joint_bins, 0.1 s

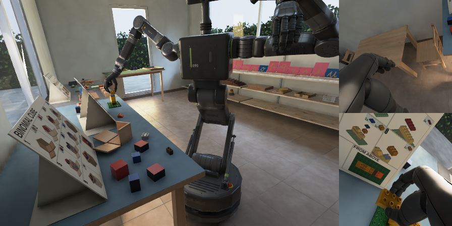R joints 27 132 -91 106 66 9 58, 138 -683 878, 0 0 -100, 79 -62 1, 25, tips 15 25 124, 23 65 126, 7 66 125, -10 42 56, -22 41 51. L joints 87 77 -38 123 86 -102 42, 375 341 1128, 0 0 -100, -100 0 0, 96, tips 15 12 123, 21 -106 124, 4 -106 125, -13 -107 122, -28 -104 102. Torso joints 252. Base. Camera 1079 309 1146, -82 -45 -34, -46 89 -6

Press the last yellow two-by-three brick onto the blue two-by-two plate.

125 124 121 117 123 140 135 28 128 128 128 128 128 128 128 128 128 128 128 128 128 128 128 128 128 128 128 128 128 128 255 128 128 128 128 128 128 128 128 128 128 128 128 128 128 128 128 128 128 128
